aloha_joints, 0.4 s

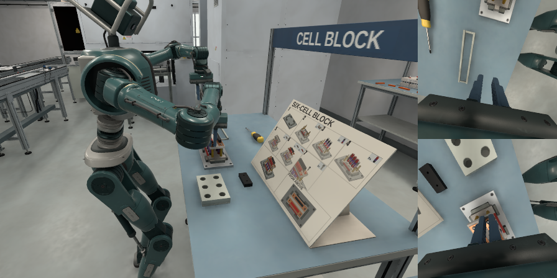R joints 72 47 -78 123 -101 95 -2, 367 -160 97, 0 0 -100, -97 24 0, 8. L joints 106 47 -96 120 -77 90 -17, 375 160 202, 0 0 -100, -100 0 0, 20. Torso joints 430. Base. Camera 208 -949 484, 16 89 -42, 98 -18 -1
[1.855, 0.816, -1.672, 2.100, -1.350, 1.565, -0.296, 0.18, 1.256, 0.821, -1.359, 2.142, -1.757, 1.666, -0.036, 0.07, 0.430, 0.000, 0.000, 0.000]

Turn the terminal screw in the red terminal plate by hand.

[1.854, 0.814, -1.672, 2.099, -1.350, 1.565, -0.296, 0.18, 1.208, 0.805, -1.308, 2.148, -1.783, 1.705, 0.791, 0.00, 0.430, 0.000, 0.000, 0.000]
